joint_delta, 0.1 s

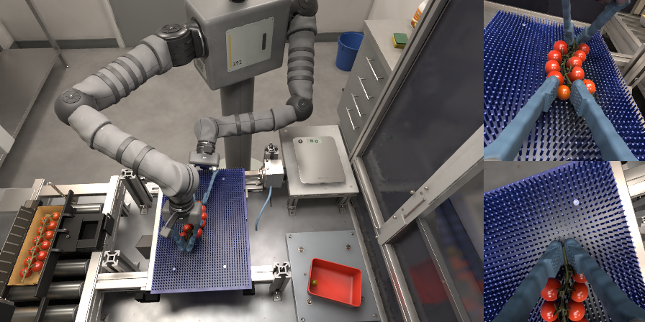R joints 98 69 -110 104 -134 84 51, 553 -458 182, 28 -19 -94, -56 -83 0, 3. L joints 56 -19 -99 85 16 -89 -66, 434 -365 184, 77 -52 -36, -53 -84 8, 17. Camera 890 -452 1033, -51 27 -82, 47 88 0

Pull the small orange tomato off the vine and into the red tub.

R500500500500500501500497 L498504498507499498501493
